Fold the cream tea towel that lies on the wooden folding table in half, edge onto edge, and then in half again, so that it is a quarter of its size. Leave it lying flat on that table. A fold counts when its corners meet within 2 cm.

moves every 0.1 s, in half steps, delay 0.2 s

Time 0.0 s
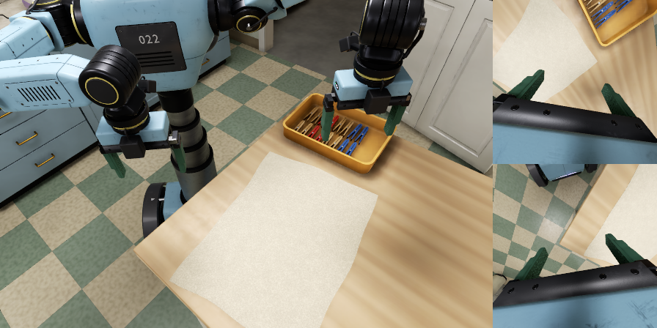C550 R446620348500600500600500507110e374575364 L546608358500600499600500508110e562549432

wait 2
L505500502
L511498504498500501500
L518496505496500502500
L526496508497500504500e507504519
L533494509495502504500e509504523
L536494511494502505500e511508528
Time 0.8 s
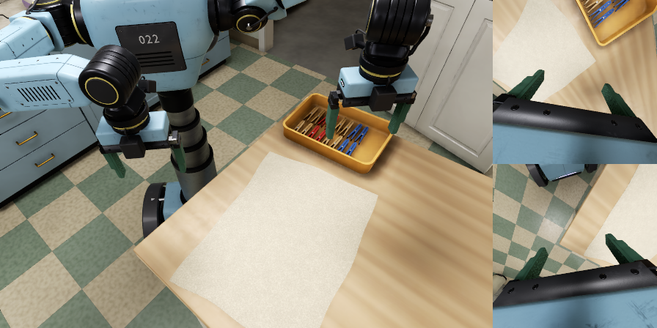C550 R446620348500600500600500507110e374575364 L549608359499600497600501508110e563550433

L541498516494502505500e515514531
L544502519495504507500e516520532
L546504518493504508500e516524534
L547506520491506509500e517530536
L547510520490508511500e517536536
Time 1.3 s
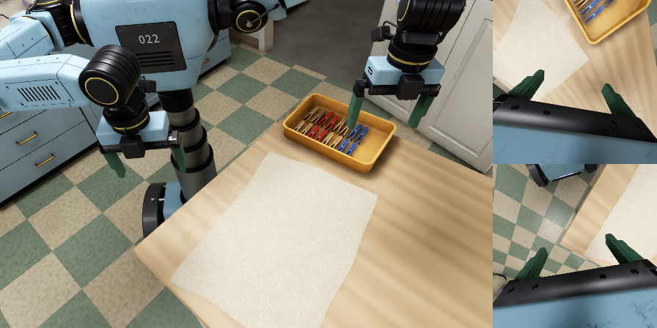C550 R446620348500600500600500507110e374575364 L561607364492599491600508505110e568555443

L544518519490510511500e516540534
L537526518488512512500e517546532
L531530514486514513500e517554530
L524536508486518513500e514556520
L514542502487520515500
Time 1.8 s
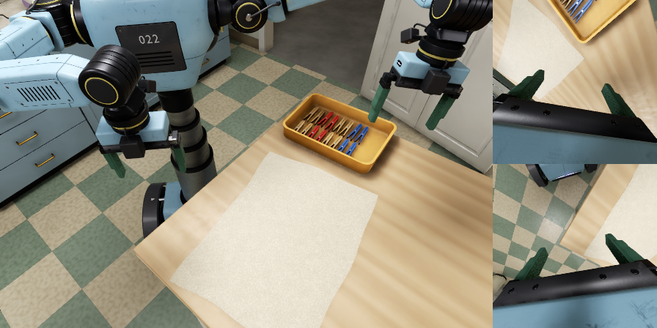C550 R446620348500600500600500507110e374575364 L571612369481597482598519494110e572564451

L504546494485524514500e510562502
L493548486482528513500e509566491
L482546476482532513500
L470544466481534511500e502562472
L460542457478536510500e498556463
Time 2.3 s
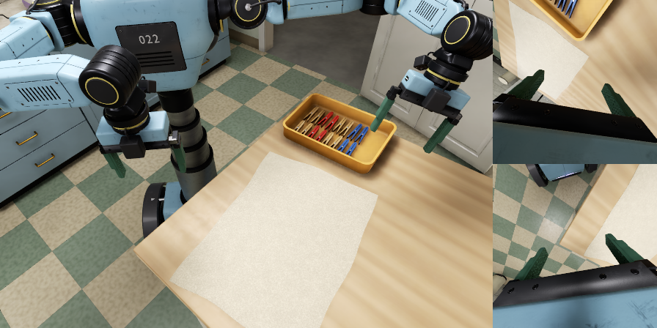C550 R446620348500600500600500507110e374575364 L573623367463589475591528469110e574581454

L449534449477540509500e495548452
L441526442477544507500e490540443
L432516437475546503500e487534435
L428508437476546500500e482526431
L426502438476546496500e480514430
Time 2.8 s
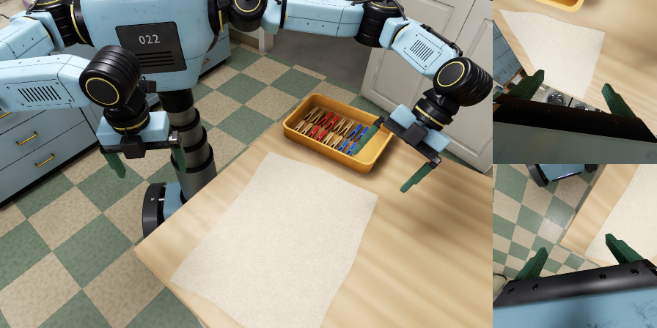C550 R446620348500600500600500507110e374575364 L558633352445580475566523428110e573597438

L424496439474548492500e478500431
L425492441475548490500e474492428
L432492446478548486500e472482427
L439496452482548480500e468476429
L451498459484546476500e467472436
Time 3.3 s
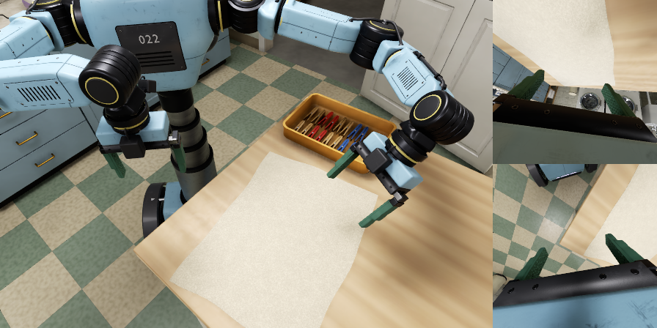C550 R446620348500600500600500507110e374575364 L539632337442579483531502405110e568598422

L463500465487544473500e466464439
L475502470490540469500e468462451
L488500475492538469500e470458457
L499498479494534469500e468460462
L507494481497530470500e470462470
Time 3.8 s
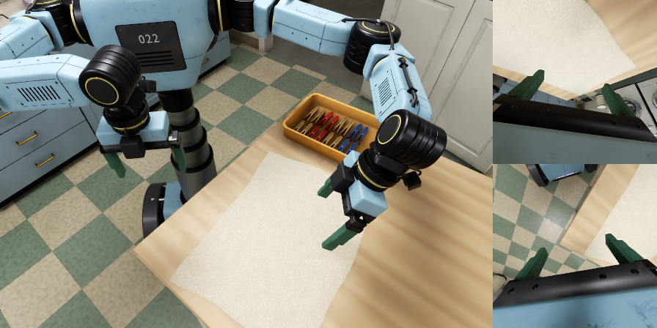C550 R446620348500600500600500507110e374575364 L529632326458591495488489401110e559590405

L509488482497528470500e473462475
L513484485496524473500e477462480
L515482486498520477500e478464482
L516484488499518479500e480472485
L514482489499516480500e481476489
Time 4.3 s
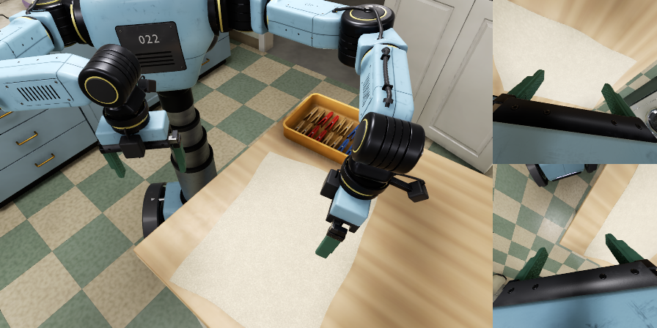C550 R446620348500600500600500507110e374575364 L531629321485599500458494410110e550578395

L514484491498512483500e486476494
L513486494498508487500
L509490496500506491500
L504494498
hold
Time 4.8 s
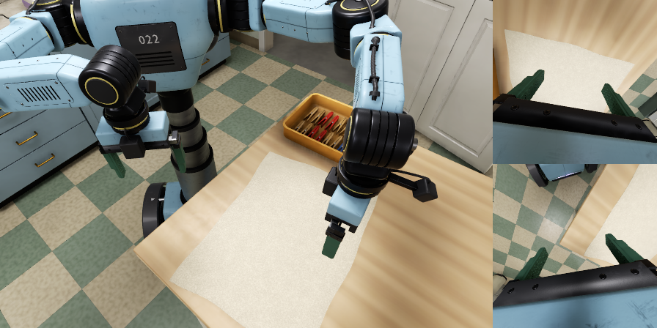C550 R446620348500600500600500507110e374575364 L535625319500600500448500415110e546572393

L500500500
hold
hold
R527510500497486499480 L502508499500500500480
R555522503496470497500 L502516499
R564528505496464497500 L504522498
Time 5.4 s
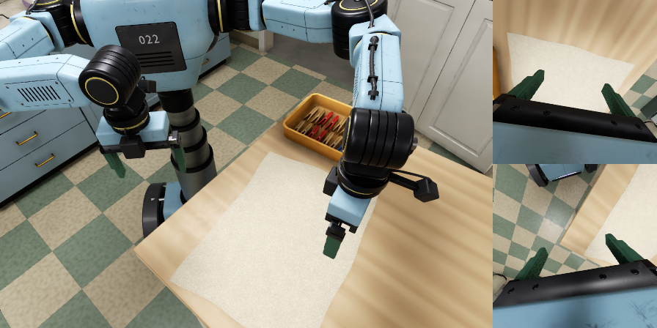C550 R448621348500600499599500511100e375575364 L535625319500600500448500415102e546573393

R561526502495464498500 L504522498
R556526502494464496500 L502522499
R557528504496464495500 L502524499
R555530503496464495500 L504524498
R552530502494464496500 L504524498
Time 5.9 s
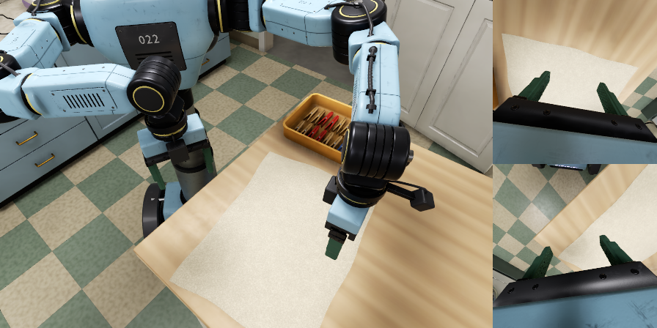C550 R464629349504600496590498544090e389579364 L536631319500600500448500415090e547576392

R548530503494464496500 L502524499
R546530503496466497500 L502524499
R543532502496466497500 L502526499
R541534502494464496500 L502528499e500508500
R538534502494464496500 L502528499e498506496
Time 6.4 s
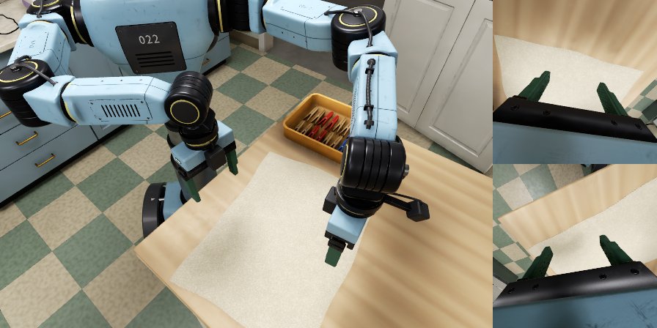C550 R477637350508600494570499571090e400584367 L536638318500600500448500415090e547579392

R534530501494466496500 L499526498
R521520501496480497500 L500516500
L500506500
R500500500
hold
